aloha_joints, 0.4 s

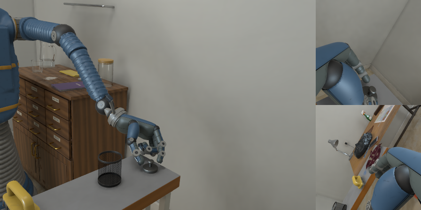R joints 123 50 1 133 -48 68 65, 612 -297 922, 59 80 -10, 77 -59 -22, 154, tips 26 -17 196, 37 167 199, 7 168 200, -22 168 194. L joints 96 0 0 50 35 20 41, 1080 301 801, 72 -41 -56, -48 -88 1, 27, tips 26 -38 198, 27 -112 200, 11 -70 120, -18 -65 107. Torso joints 200. Camera 1714 -406 1325, -63 72 -31, 73 67 8
[1.674, 0.008, -0.006, 0.869, 0.605, 0.345, 0.722, 0.18, 0.026, -0.038, 0.198, 0.027, -0.112, 0.200, 0.011, -0.070, 0.120, -0.018, -0.065, 0.107, 2.143, 0.880, 0.023, 2.315, -0.832, 1.194, 1.126, 1.00, 0.026, -0.017, 0.196, 0.037, 0.167, 0.199, 0.007, 0.168, 0.200, -0.022, 0.168, 0.194, 0.200]

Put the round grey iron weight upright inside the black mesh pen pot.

[1.636, -0.019, -0.042, 0.805, 0.692, 0.334, 0.680, 0.18, 0.026, -0.037, 0.198, 0.027, -0.112, 0.200, 0.011, -0.070, 0.119, -0.018, -0.065, 0.107, 2.141, 0.880, 0.025, 2.315, -0.833, 1.195, 1.127, 1.00, 0.026, -0.017, 0.196, 0.037, 0.167, 0.199, 0.007, 0.168, 0.200, -0.022, 0.168, 0.194, 0.200]
